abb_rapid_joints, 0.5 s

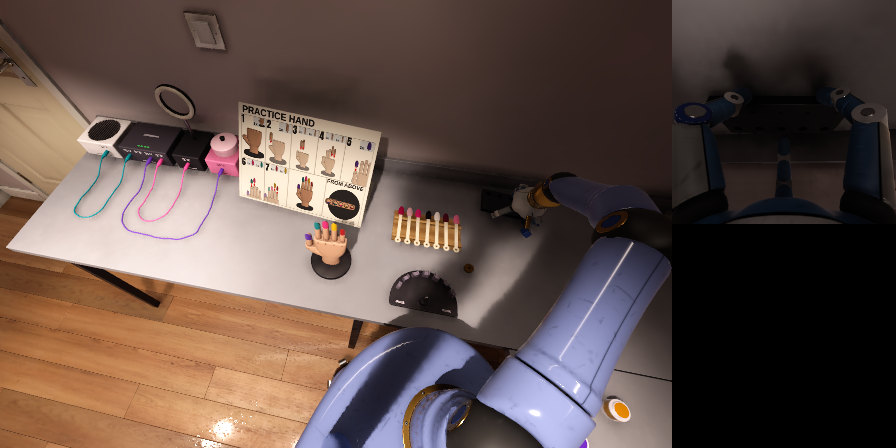R joints 12 71 20 64 -21 27 -68, 739 6 32, 36 11 -93, 19 96 18, 82, tips 0 -49 147, 42 25 147, -43 25 146. Torso joints 596. Base. Head 33 59. Camera -2 188 825, 43 28 -86, 55 -84 0
MoveAbsJ [12.3,71.2,19.8,63.8,-21.1,27.1,-68.5], vmax, fine, tool0;
g_MoveTo 82.1;
Set_thumb [0.0,-48.8,146.7];
Set_index [42.3,24.7,147.4];
Set_middle [-42.8,24.6,146.5];
Set_torso [596.4];
Set_base [0.0,0.0,0.0];
Set_head [33.0,59.1];

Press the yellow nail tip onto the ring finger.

MoveAbsJ [14.5,57.6,17.9,78.4,-17.4,33.0,-69.0], vmax, fine, tool0;
g_MoveTo 112.4;
Set_thumb [0.0,-65.8,146.3];
Set_index [56.9,32.8,146.6];
Set_middle [-57.1,32.9,146.5];
Set_torso [597.5];
Set_base [0.0,-0.1,0.0];
